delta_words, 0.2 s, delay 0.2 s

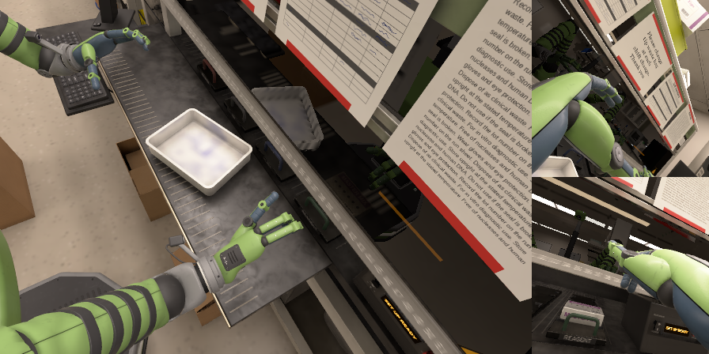R 81 594 271, 65 55 52, 58 -80 12, 0, tips 73 112 91, 22 80 122, 4 84 130. L -279 444 586, 68 -11 -73, -65 37 -66, 118, tips 15 27 141, 23 -110 144, 6 -110 144. Camera 1725, 8 82 57, 100 -10 0

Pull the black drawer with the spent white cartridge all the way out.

R right 16 down 75 away 46 tipnear 14 ccw 3i500499499m500500500 L right 0 tipaway 0
